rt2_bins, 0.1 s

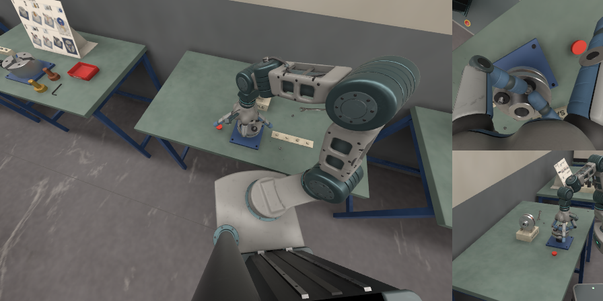R 382 48 96, 0 0 -100, 99 -12 0, 9, tips 0 -13 128, 124 0 138, 0 14 128, -124 0 138. Base. Camera 0 158 684, 42 -4 -91, -9 -100 0

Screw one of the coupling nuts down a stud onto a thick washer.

0 128 128 132 128 128 172 246 128 128 128 128 128 128 128 127 128 128 128 128 128 128 128
